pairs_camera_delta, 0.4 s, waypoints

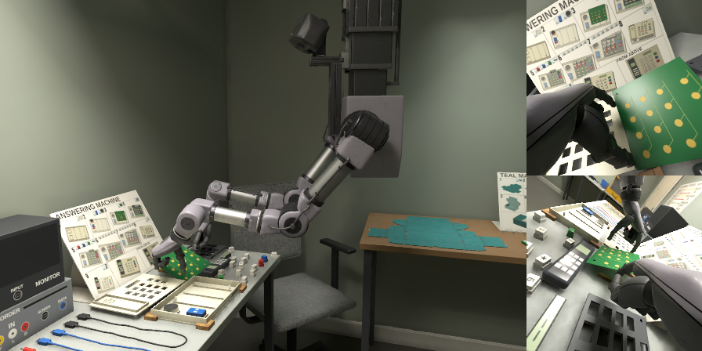R -236 285 1542, -3 100 8, -48 5 -88, 0, tips 33 78 94, 27 113 120, 5 40 64, -11 37 59, -27 36 54. L -310 310 1325, 5 95 31, 97 2 -22, 57, tips 15 1 125, 25 -99 124, 5 -44 74, -11 -40 66, -27 -38 59. Base. Camera 543, -1 -99 -14

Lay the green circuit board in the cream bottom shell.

R: position x=+0 y=+0 z=+0 thumb thumb_x=+0 thumb_y=+0 thumb_z=+0 index index_x=+0 index_y=-2 index_z=+1 middle middle_x=+0 middle_y=+0 middle_z=+0 ring ring_x=+0 ring_y=+0 ring_z=+0 little little_x=+0 little_y=+0 little_z=+0 | L: position x=+0 y=+0 z=+0 rotation rx=+0.0 ry=+0.1 rz=+0.0 grip=-2 thumb thumb_x=+0 thumb_y=+0 thumb_z=+0 index index_x=+0 index_y=+4 index_z=+1 middle middle_x=+0 middle_y=+0 middle_z=+0 ring ring_x=+0 ring_y=+0 ring_z=+0 little little_x=+0 little_y=+0 little_z=+0 | base forward=-5 left=+8 turn_left=+0.0
